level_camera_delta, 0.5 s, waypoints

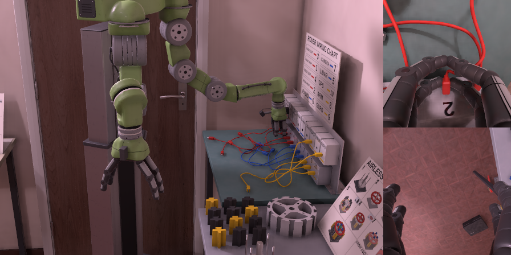R -152 621 1142, 0 100 0, 96 0 -29, 126, tips 18 -74 147, 18 74 147, -18 74 147, -18 -74 147. L 425 872 2151, 12 98 15, -8 -14 99, 0, tips 18 4 145, 18 -5 145, -18 -12 146, -18 10 146. Base. Camera 918, 0 37 93, 100 -1 0

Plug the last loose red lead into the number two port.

R500500500500500500500 L498499501500500500500t500475483i500537472m500541472r500460471 B500500500
